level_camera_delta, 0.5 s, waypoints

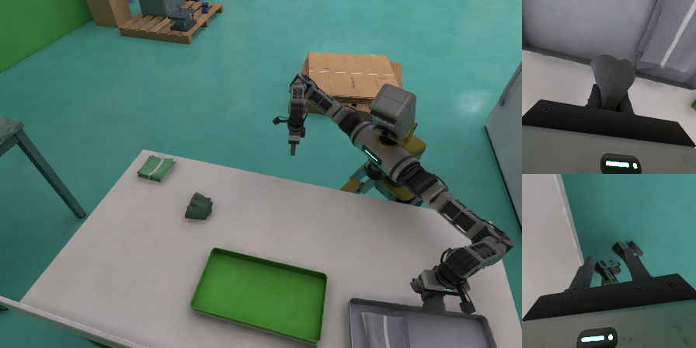R 142 915 996, 1 100 0, 12 0 99, 55. L 509 923 332, -2 100 -7, -99 -1 12, 19. Base. Camera 1822, 0 74 68, 100 0 0

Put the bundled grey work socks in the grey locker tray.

R500500500 L567524407496501500491 B500500500
